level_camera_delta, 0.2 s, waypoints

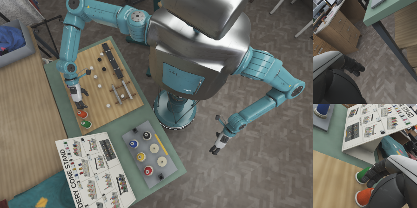R -440 810 286, 0 100 -1, -1 -1 -100, 58, tips 15 10 125, 21 83 126, 4 83 125. L 330 942 52, 0 100 0, 41 0 91, 96, tips 15 12 123, 21 -106 124, 4 -106 125. Base. Camera 928, -3 95 31, 100 3 0

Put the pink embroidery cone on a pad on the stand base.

R450503526500504501501t500500500i500500500m500500500 L500500500 B500500500
